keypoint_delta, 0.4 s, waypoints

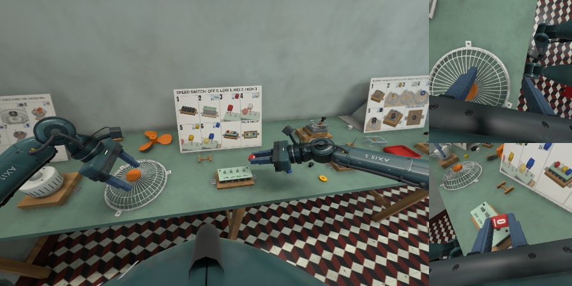R 152 400 372, -83 48 30, 36 5 93, 26. L -265 377 277, 45 89 7, 14 1 -99, 78. Base. Camera 510, 0 66 75, 100 0 0

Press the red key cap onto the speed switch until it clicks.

R424474521549561444520558427 L500500500 B500500500
